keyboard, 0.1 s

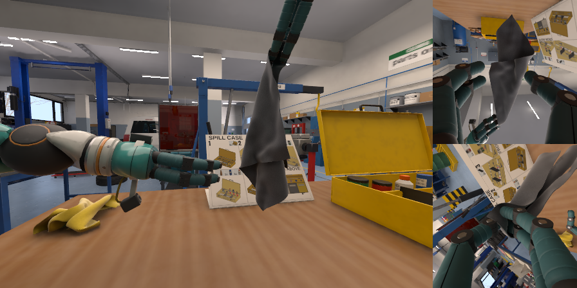R 133 -175 315, -6 67 74, -36 67 -65, 0, tips 0 -7 145, 12 1 146, -12 3 147. L -20 58 273, 94 17 31, -31 0 95, 55, tips 0 37 146, 12 -36 147, -12 -35 147. Base. Head 12 3. Camera 1108, 0 5 100, 100 0 0

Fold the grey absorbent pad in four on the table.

-
